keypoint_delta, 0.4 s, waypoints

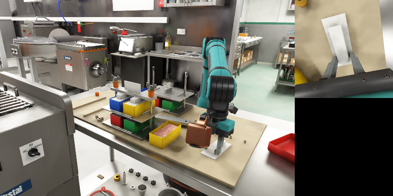R 237 430 656, 0 100 0, 71 0 -70, 35. Base. Camera 465, 0 34 94, 100 -1 0

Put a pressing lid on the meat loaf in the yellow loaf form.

R499494500525501475475501524
